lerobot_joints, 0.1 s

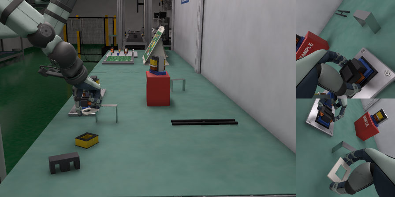R joints 100 14 38 79 3 -24 -92, 517 -22 70, 0 0 -100, 7 100 0, 52, tips 13 8 104, 19 73 106, 5 73 105, -8 36 48. L joints 104 -12 31 125 67 33 76, 375 141 41, 0 -1 -100, -87 -50 0, 48, tips 12 -8 104, 20 -69 105, 5 -69 105, -8 -36 47. Torso joints 841. Base. Camera 1084 -716 342, -45 86 -26, 89 46 1
{"right_j1.pos": 100.0, "right_j2.pos": 13.5, "right_j3.pos": 37.7, "right_j4.pos": 79.4, "right_j5.pos": 2.8, "right_j6.pos": -24.0, "right_j7.pos": -92.4, "right_grip.pos": 65, "right_thumb_x.pos": 12.6, "right_thumb_y.pos": 7.7, "right_thumb_z.pos": 104.3, "right_index_x.pos": 19.3, "right_index_y.pos": 72.8, "right_index_z.pos": 105.5, "right_middle_x.pos": 5.1, "right_middle_y.pos": 72.6, "right_middle_z.pos": 105.0, "right_ring_x.pos": -8.2, "right_ring_y.pos": 35.7, "right_ring_z.pos": 48.3, "left_j1.pos": 103.7, "left_j2.pos": -12.0, "left_j3.pos": 31.3, "left_j4.pos": 125.1, "left_j5.pos": 66.8, "left_j6.pos": 33.0, "left_j7.pos": 76.0, "left_grip.pos": 60, "left_thumb_x.pos": 11.8, "left_thumb_y.pos": -8.1, "left_thumb_z.pos": 104.4, "left_index_x.pos": 19.7, "left_index_y.pos": -69.0, "left_index_z.pos": 105.2, "left_middle_x.pos": 5.3, "left_middle_y.pos": -69.1, "left_middle_z.pos": 105.4, "left_ring_x.pos": -8.5, "left_ring_y.pos": -35.8, "left_ring_z.pos": 46.6, "t1.pos": 840.6, "forward.pos": 0.0, "left.pos": 0.0, "turn_left.pos": 0.0}

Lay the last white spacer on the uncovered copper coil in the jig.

{"right_j1.pos": 103.1, "right_j2.pos": 16.0, "right_j3.pos": 39.1, "right_j4.pos": 93.0, "right_j5.pos": 4.8, "right_j6.pos": -9.5, "right_j7.pos": -85.9, "right_grip.pos": 46, "right_thumb_x.pos": 12.7, "right_thumb_y.pos": 13.9, "right_thumb_z.pos": 104.6, "right_index_x.pos": 19.8, "right_index_y.pos": 69.6, "right_index_z.pos": 105.6, "right_middle_x.pos": 5.1, "right_middle_y.pos": 69.0, "right_middle_z.pos": 104.5, "right_ring_x.pos": -8.2, "right_ring_y.pos": 35.2, "right_ring_z.pos": 48.7, "left_j1.pos": 104.4, "left_j2.pos": -11.9, "left_j3.pos": 31.8, "left_j4.pos": 125.8, "left_j5.pos": 66.9, "left_j6.pos": 32.6, "left_j7.pos": 76.1, "left_grip.pos": 65, "left_thumb_x.pos": 11.8, "left_thumb_y.pos": -5.1, "left_thumb_z.pos": 104.4, "left_index_x.pos": 19.7, "left_index_y.pos": -73.1, "left_index_z.pos": 105.2, "left_middle_x.pos": 5.3, "left_middle_y.pos": -73.2, "left_middle_z.pos": 105.4, "left_ring_x.pos": -8.4, "left_ring_y.pos": -35.4, "left_ring_z.pos": 47.4, "t1.pos": 840.6, "forward.pos": 0.2, "left.pos": -0.1, "turn_left.pos": 0.0}
